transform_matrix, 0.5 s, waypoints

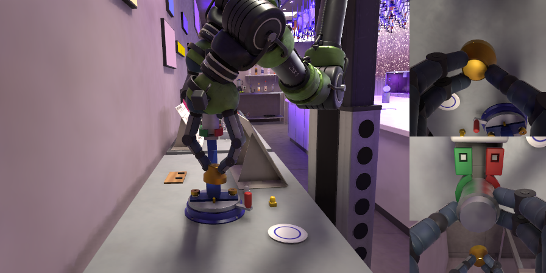R 476 317 347, -2 -3 -100, -99 16 2, 28, tips 0 -23 145, 12 22 146, -12 21 145. L 513 472 276, -1 -1 -100, 81 -59 0, 13, tips 0 15 145, 12 -17 146, -12 -13 146. Base. Camera 654 963 415, -24 -95 -18, -97 25 -4
right matrix: -0.161 -0.987 -0.021 0.476 -0.986 0.162 -0.027 0.317 0.030 0.016 -0.999 0.347; gripper: 0.028; thumb: 0.000 -0.023 0.145; index: 0.012 0.022 0.146; middle: -0.012 0.021 0.145
left matrix: 0.587 0.809 -0.005 0.513 0.809 -0.587 -0.008 0.472 -0.009 0.000 -1.000 0.276; gripper: 0.013; thumb: 0.000 0.015 0.145; index: 0.012 -0.017 0.146; middle: -0.012 -0.013 0.146
base: 0.000 0.000 0.000

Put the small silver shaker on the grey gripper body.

right matrix: -0.162 -0.987 -0.021 0.476 -0.986 0.163 -0.028 0.316 0.031 0.016 -0.999 0.338; gripper: 0.013; thumb: 0.000 0.002 0.135; index: 0.012 -0.002 0.135; middle: -0.012 0.001 0.138
left matrix: 0.587 0.809 -0.005 0.514 0.809 -0.587 -0.008 0.472 -0.010 0.000 -1.000 0.276; gripper: 0.001; thumb: 0.000 -0.008 0.134; index: 0.012 0.010 0.132; middle: -0.012 0.006 0.136
